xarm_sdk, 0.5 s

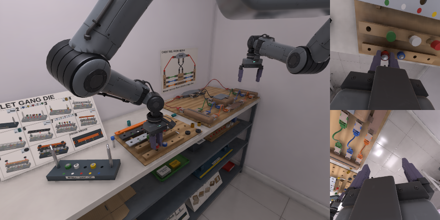R 590 -188 256, 0 0 -100, 0 -100 0, 94. L 193 333 53, 0 0 -100, 72 -70 0, 24. Base. Camera -407 239 490, 91 8 -40, 8 -100 -2
right.set_servo_cartesian([590.2, -188.5, 255.8, -180.0, 0.0, 0.0])
right.set_gripper_position(850)
left.set_servo_cartesian([193.2, 333.2, 52.7, -179.9, -0.1, 46.0])
left.set_gripper_position(220)
base.move(0.0, 0.0, 0.0)

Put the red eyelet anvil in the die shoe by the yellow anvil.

right.set_servo_cartesian([590.2, -188.2, 255.8, -180.0, 0.0, 0.0])
left.set_servo_cartesian([181.7, 389.5, 113.4, -179.8, 0.0, 53.4])
left.set_gripper_position(4)
base.move(-0.1, 0.1, 0.0)
